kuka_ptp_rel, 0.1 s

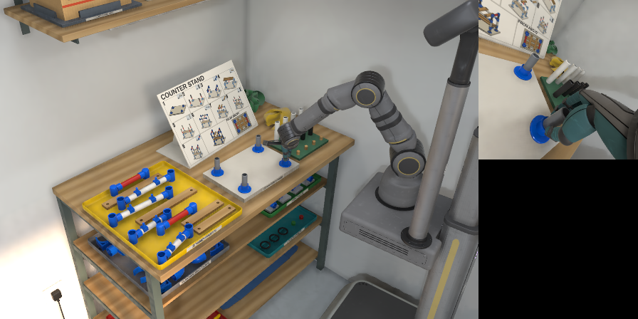R joints -26 28 -10 111 -54 49 124, 492 7 58, 7 -8 -99, 40 -91 10, 14, tips 13 25 104, 18 53 106, 4 48 104. Torso joints 505. Base. Camera -291 1342 1097, 50 -66 -57, -80 -60 0

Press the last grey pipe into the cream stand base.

PTP_REL {A1 1.14, A2 -0.56, A3 0.59, A4 -0.50, A5 1.79, A6 -0.09, A7 -2.51}
GRIP(16.8)
SET_index({index_x 0.3, index_y 2.8, index_z 0.4})
